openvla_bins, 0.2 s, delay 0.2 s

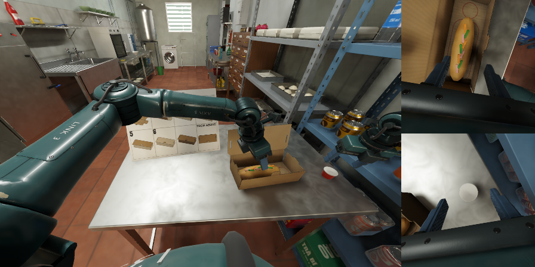R 523 104 495, 8 63 78, 95 18 -24, 78. L 202 87 465, 42 68 60, 17 59 -79, 62. Base. Camera 1296, 0 -80 -60

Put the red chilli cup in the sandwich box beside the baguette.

128 128 128 128 128 128 180 117 127 119 128 128 128 143 128 128 128
